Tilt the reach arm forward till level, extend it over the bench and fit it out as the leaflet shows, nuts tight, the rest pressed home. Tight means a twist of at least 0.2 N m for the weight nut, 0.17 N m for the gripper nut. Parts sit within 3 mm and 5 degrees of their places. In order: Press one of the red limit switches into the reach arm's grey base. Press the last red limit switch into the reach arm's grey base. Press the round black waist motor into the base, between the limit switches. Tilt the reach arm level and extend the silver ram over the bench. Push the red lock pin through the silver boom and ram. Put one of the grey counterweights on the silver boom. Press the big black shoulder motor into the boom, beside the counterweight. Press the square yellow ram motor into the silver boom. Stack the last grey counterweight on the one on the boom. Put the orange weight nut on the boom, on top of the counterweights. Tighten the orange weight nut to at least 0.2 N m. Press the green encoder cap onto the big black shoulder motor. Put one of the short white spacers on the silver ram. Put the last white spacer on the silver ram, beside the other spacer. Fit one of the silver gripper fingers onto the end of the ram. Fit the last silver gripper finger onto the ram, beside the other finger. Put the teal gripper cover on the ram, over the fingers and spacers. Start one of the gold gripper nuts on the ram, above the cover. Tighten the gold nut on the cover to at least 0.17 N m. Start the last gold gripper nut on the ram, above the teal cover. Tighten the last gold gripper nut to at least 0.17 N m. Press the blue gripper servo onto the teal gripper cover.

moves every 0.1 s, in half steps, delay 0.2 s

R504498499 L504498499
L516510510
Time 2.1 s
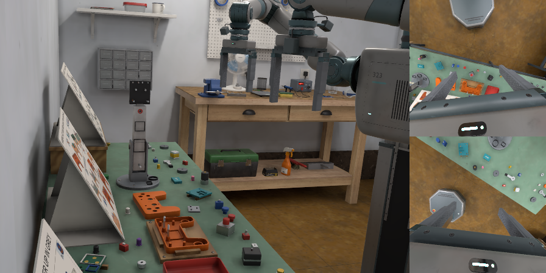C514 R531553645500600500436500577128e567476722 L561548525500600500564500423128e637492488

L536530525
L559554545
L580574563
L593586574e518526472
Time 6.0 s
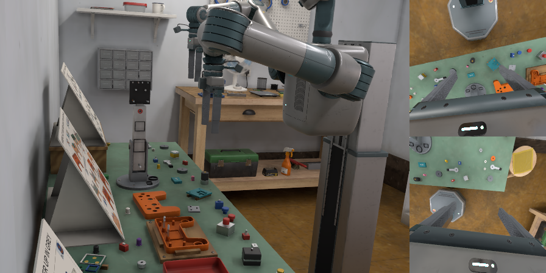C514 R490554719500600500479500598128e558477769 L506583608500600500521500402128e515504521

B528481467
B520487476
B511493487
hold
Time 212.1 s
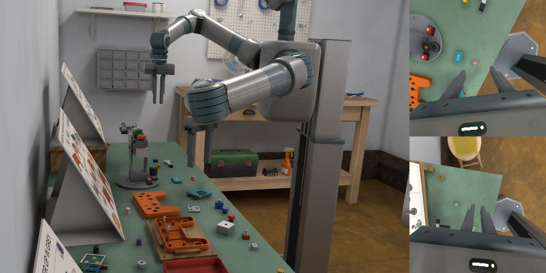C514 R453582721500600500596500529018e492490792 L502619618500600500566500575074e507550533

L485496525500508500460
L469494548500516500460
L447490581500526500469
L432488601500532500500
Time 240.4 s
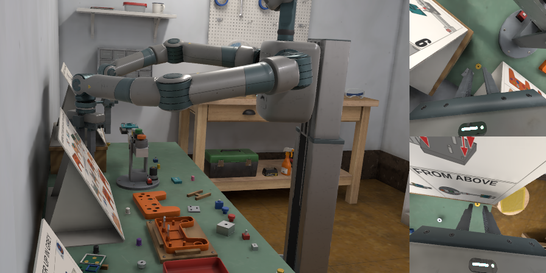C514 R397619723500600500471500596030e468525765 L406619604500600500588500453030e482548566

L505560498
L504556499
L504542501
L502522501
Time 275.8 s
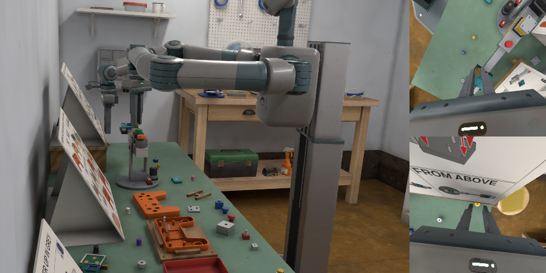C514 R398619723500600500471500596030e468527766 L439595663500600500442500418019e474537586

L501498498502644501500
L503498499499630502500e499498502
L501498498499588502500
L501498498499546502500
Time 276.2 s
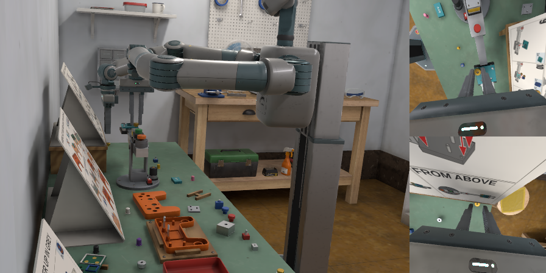C514 R397619723500600500471500596030e468528766 L439595663501600500401501487020e474537586

hold
hold
hold
L501498498500540500500
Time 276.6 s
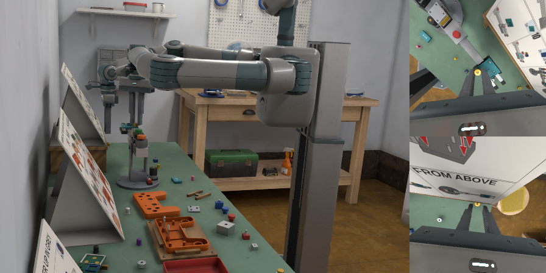C514 R398619723500600500471500596030e468527766 L439595663500600500403500525019e474536586

L501498498500580500500
L501498498500610500500
L503498499500614500500
L503498499502582501500e498498499
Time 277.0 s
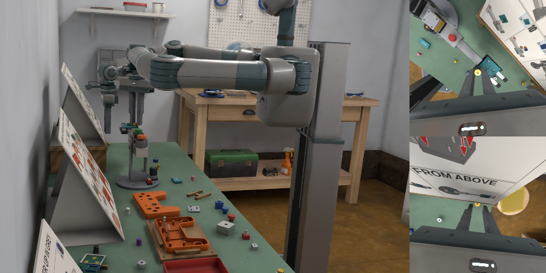C514 R398619723500600500471500596030e468527766 L439595663500600500410500543020e474536586

L502498501502546501500
L503498499
hold
hold
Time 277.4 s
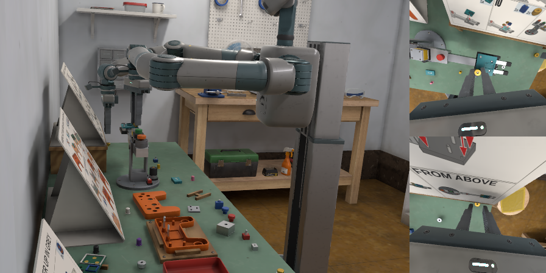C514 R397619723500600500471500596030e468527766 L438595663500600500442500582019e474536586

hold
L503498499499540502500
L503498499499580502500
L503498499500612500500
L503498499500614500500
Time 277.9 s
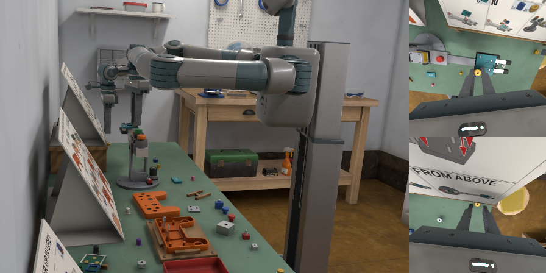C514 R397619723500600500471500596030e468527766 L438595663500600500448500585019e474536586

L503498499500584500500
L503498499500546500500
hold
hold
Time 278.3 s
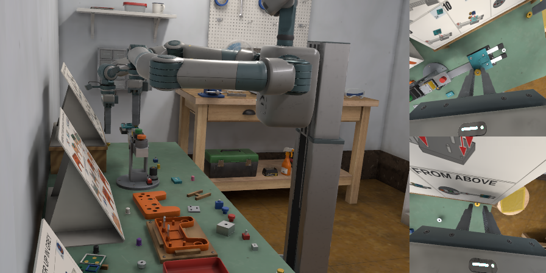C514 R397619723500600500471500596030e468527766 L438595663500600500506500600019e474536586

hold
hold
L503498499500500500510
hold
hold
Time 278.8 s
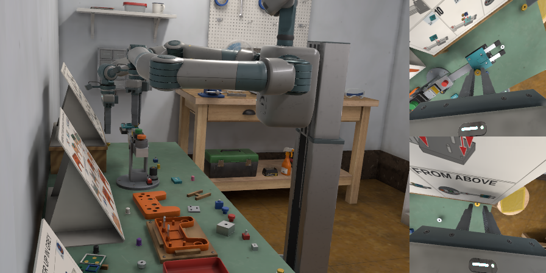C514 R397619723500600500471500596030e468527766 L438595663500600500513500599019e474536586

hold
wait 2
R503514497
R505532498
R505552498
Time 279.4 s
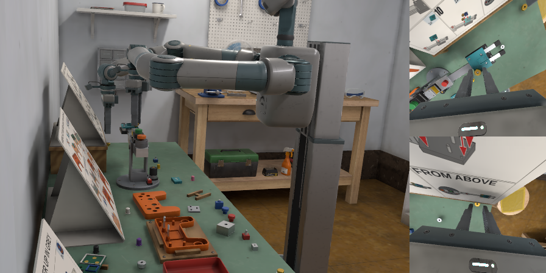C514 R397619723500600500471500596030e468527766 L438595663500600500513500599029e474536586

R503560497
R505554498
R503542499
R503524499
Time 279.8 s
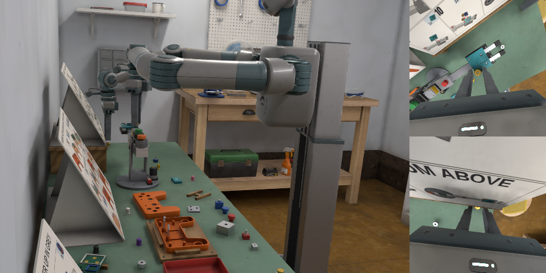C514 R398628723500600500471500596030e467532765 L438595663500600500513500599029e474536586

hold
hold
hold
R503498499500500500470
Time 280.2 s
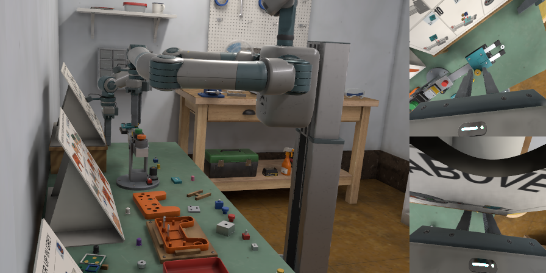C514 R398632723500600500471500596030e467536764 L439595663500600500513500599029e474536586

hold
hold
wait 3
R503466499500492500500e499482496 L504468495e497502501
R503432499500484500500e502462501 L511442485e503464491
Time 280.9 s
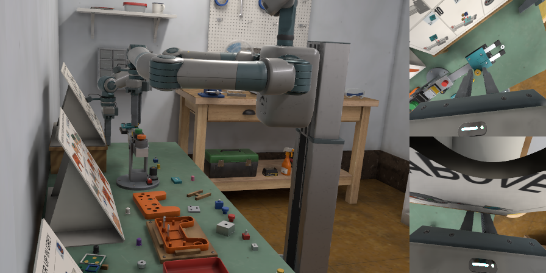C514 R398632723500600500471500596019e467536764 L438595663500600500513500599029e474536586

R503388499500468500500e504442506 L538446450500496500500e516464446
R505362498500454500500e506436506 L568472411500494500500
R505346498500444500500e509430505 L591506383500492500500
R503342497502440501500e509430499 L596522372500492500500
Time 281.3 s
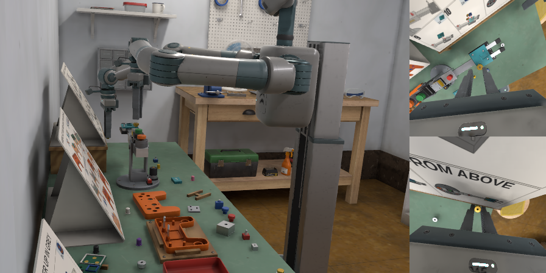C514 R398621723500600500460500592019e468530766 L441588659500600500512500599029e475532583

R503340499502440501500e507430492 L599532371501492498500
R506340500501440498500e510432489 L601534372501490498500
R516342503501440498500e515434494 L601536372501490498500
R531350508500440500500e520434509 L601534370499490497500
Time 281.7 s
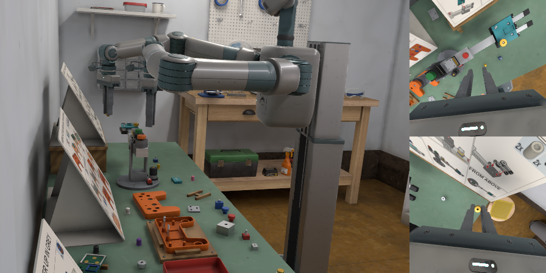C514 R398594722499600500431500573019e470517768 L457592638499600500507500600029e483534561

R566374518500440500500 L601534370499492497500
R600404530500440500500 L601534372499492497500
R630444534501440498500e565470600 L600536374499492497500
R647472529501440498500e565484600 L600536374499490497500
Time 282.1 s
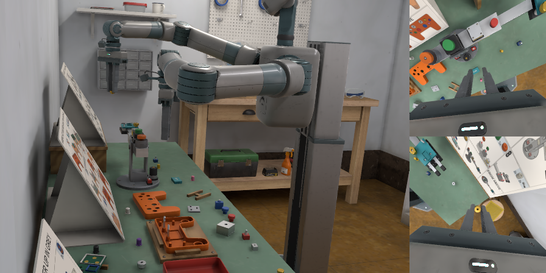C514 R404571724499600500410499544019e475505771 L473597616499600500502500600029e499538539

R649490498501440498500e554492578 L600536374499490497500
R642498462501440498500e533496545 L599534371499490497500
R623500419501440496500e504492501 L599534371500492500500
R604502387499440496500e481486464 L599534371500492500500
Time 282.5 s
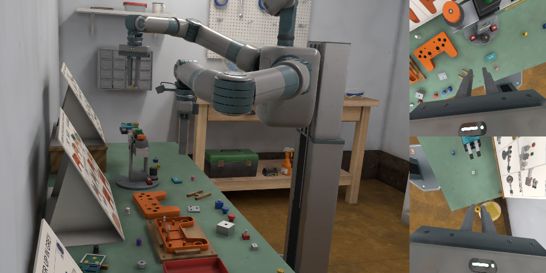C514 R427565727498600500401498510019e486501788 L490604595500600500496500600029e522541520

R582502365499440496500 L598536373500492500500
R564502355499440497500 L595536376499490497500
R553502351499440497500 L586536390
R543500350498440499500e446490385 L574538407498492499500
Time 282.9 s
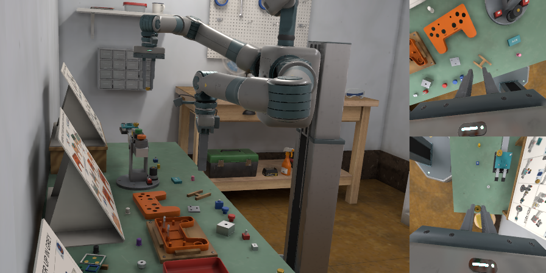C514 R444566709500600501403500475019e485498786 L506610573499600501491499600029e554541506

R531500348498440499500e448492373 L552538435
R512500348498440499500e451498365 L532536462
R476500359498440499500e455512364 L514524484
R438504378497440501500
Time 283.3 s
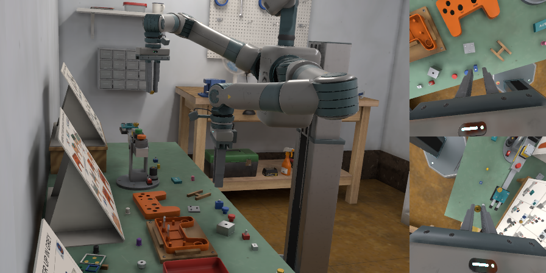C514 R451566683500600501418501443019e476496767 L517617558500600500487500599029e580537503

R403518408497440501500
R386536438499442502500
R400568464499444502500e473564432 L503496503
R428592482499448504500
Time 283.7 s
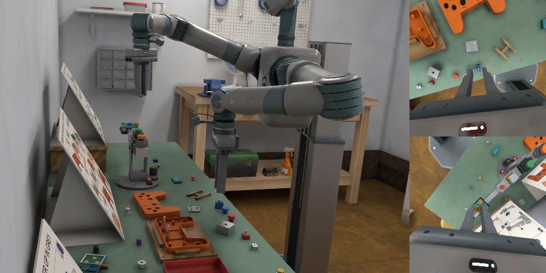C514 R440567662501600501443501418019e469500745 L518619557500600500487500599029e583537503

R460598493499456504500
R482590502499464504500
R494570504499476502500
R498550506499486502500
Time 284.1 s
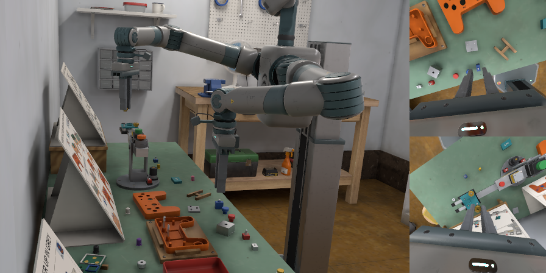C514 R428582658501600501469501405019e465511735 L519619557500600500487500599029e583537503

R501528503
hold
hold
hold
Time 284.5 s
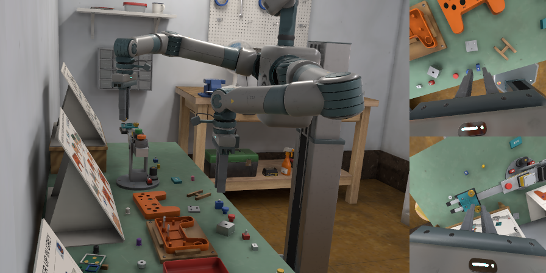C514 R428590658500600500477500403019e463517736 L519619557500600500487500599029e583537503

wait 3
R500498506 L501498504
L500498506
hold
hold
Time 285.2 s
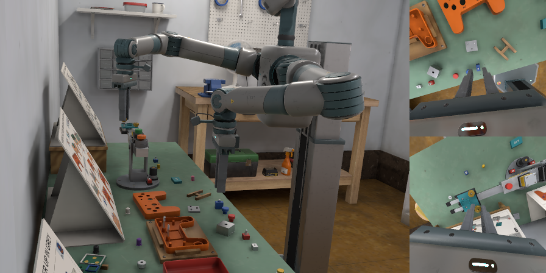C514 R428590659500600500477500403019e463517736 L519619557500600500487500599029e583537503

hold
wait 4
R505500504
R505504504
R505506504
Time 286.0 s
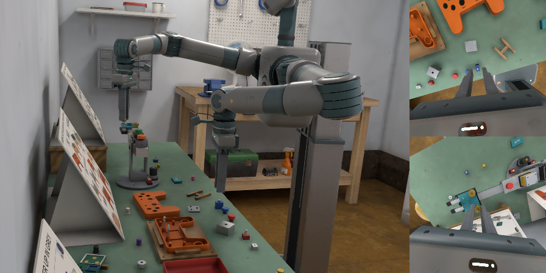C514 R427590659500600500477500403019e463518736 L518619557500600500487500599029e583537503

R503506503
R503506503e499500496
R503508503
R502512501
